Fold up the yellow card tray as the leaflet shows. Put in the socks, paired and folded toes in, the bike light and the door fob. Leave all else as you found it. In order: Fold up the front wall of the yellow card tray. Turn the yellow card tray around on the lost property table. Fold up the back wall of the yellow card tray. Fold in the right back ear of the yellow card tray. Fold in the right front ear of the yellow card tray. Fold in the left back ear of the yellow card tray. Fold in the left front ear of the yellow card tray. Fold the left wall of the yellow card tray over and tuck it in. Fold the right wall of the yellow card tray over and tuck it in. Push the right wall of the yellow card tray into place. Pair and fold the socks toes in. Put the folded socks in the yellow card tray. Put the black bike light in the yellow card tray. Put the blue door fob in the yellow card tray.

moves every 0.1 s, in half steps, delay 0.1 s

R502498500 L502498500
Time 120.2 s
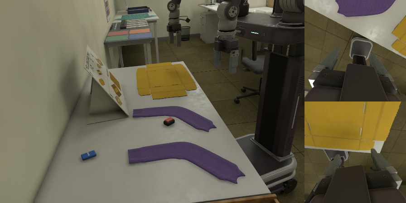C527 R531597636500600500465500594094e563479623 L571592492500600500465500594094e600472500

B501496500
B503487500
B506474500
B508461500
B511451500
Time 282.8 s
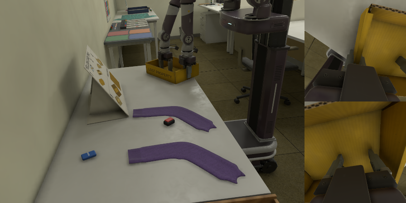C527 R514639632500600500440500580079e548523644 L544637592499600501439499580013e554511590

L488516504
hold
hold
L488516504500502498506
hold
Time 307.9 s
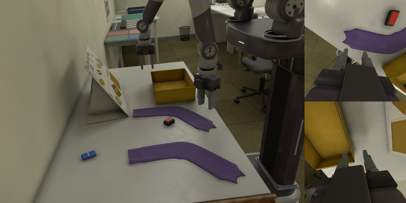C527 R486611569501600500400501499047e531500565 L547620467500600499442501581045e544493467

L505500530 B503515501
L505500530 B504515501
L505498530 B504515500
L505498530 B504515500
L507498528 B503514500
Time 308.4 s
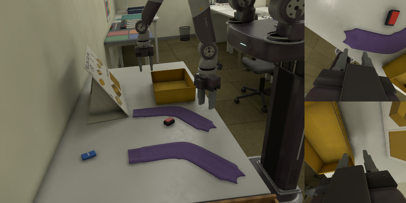C527 R485611561501600500400501499047e530501557 L547620467500600499442501581045e543493468

L507498526 B503514500
L507498526 B503514500
L505500526 B504513500
L503500526 B503513500
L503498526 B503513500
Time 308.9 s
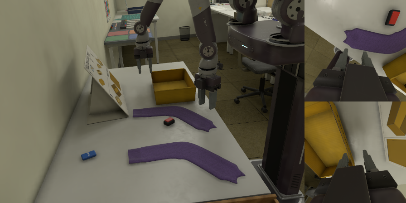C527 R483611553501600500400501499047e529500550 L547620467500600500442500581045e544493468

L505498524 B503512500
L507498522 B503512500
L505500522 B503512500
L505498522 B503511500
L505498522 B503511500
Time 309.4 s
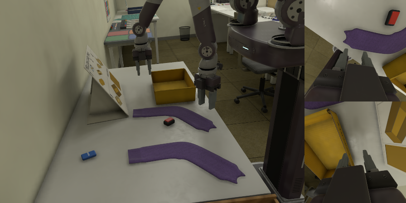C527 R483611547500600500400500499047e528500544 L548620467500600500442500581045e544493468

L503498522 B502511500
L503500520 B502510500
L506500518 B502509500
L506498518 B503509500
L504498516 B503509500
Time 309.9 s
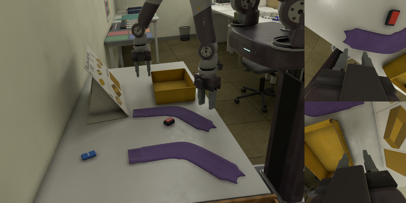C527 R482611542500600500400500499047e527500538 L548620467500600500442500581045e546493468

L502498516 B502509500
L504500514 B502508500
L506498514 B502508500
L506498514 B502507500
L504498512 B501507500
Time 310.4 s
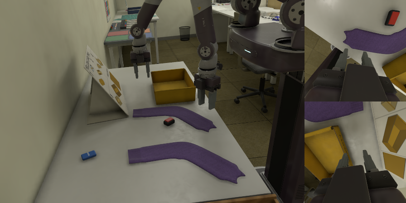C527 R481611537500600500400500499047e526500534 L548620467500600500442500581045e547493467

L504500512 B501506500
L502500512 B501506500
L502498510 B502505500
L502498508 B501505500
L502498508 B501505500
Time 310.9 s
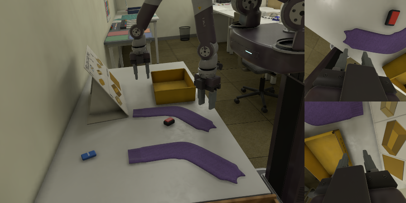C527 R481611534500600500400500499047e526500531 L547620467500600500442500581045e548493467

L504498506 B501504500
L504498506 B501503500
L504500506 B501503500
B501503500
L502498502 B501502500
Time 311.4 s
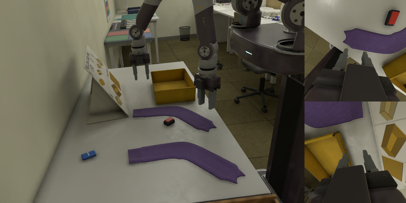C527 R480611532500600500400500499047e525500529 L548620467500600500442500581045e548493467

L502498502 B500502500
hold
hold
hold
hold
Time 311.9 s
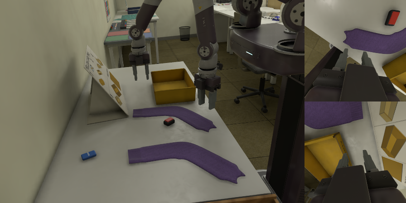C527 R480611532500600500400500499047e526500529 L548620467500600500442500581045e548493466

R501500478 L498504496
R499502458 L496510492
R498508442 L494516490
R496512436 L492520490
R496520432 L492522492
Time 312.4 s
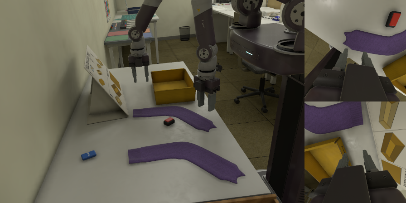C527 R479612523501600501400501499047e525503522 L546622465500600500442500581045e546496465

R498526430 L492524492
R498530432498500502500 L492526492
R498532436 L494526492
R498540442 L496526492
R495548448 L498524494
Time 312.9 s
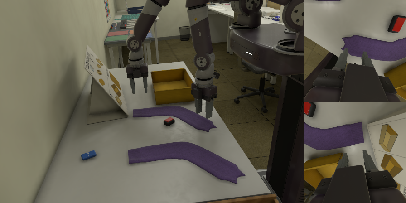C527 R478620506500600500400500499047e523512512 L544629464500600500442500581045e542503464

R497554460 L500524496
R499554474 L500524496
R500550488 L502520496
R502542496 L502514498
R502524500 L502508498
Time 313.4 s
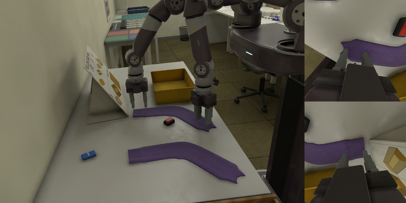C527 R477634498500600500400500499047e522526508 L544636462500600500442500581045e540509464

R502508500
hold
hold
hold
hold
hold
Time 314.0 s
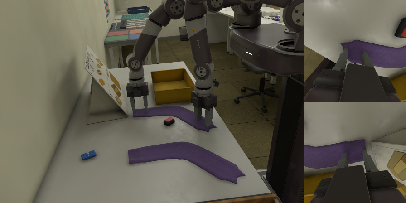C527 R477636498500600500400500499047e522527508 L544637462500600500442500581045e540510464

L500498498
hold
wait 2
R504506498 L502506504502502500500
R504512496 L502512506
R504510496 L502508504500502502500
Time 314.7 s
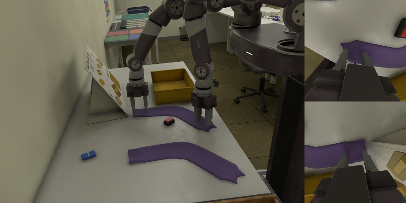C527 R477637498500600500400500499047e522528508 L543638463500600501443500582045e540511464

L502502502
hold
hold
hold
R502502500 L500500500
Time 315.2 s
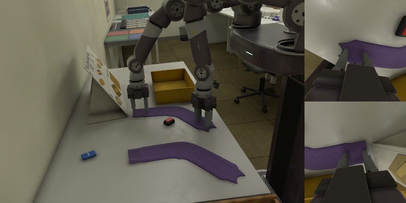C527 R477638498500600500400500499047e522528507 L543638463500600500443499582045e540511465

R502504500 L500502500
R502504500 L502504500
R502504500 L502504498
R502506498 L502504498
R502506498 L502504500
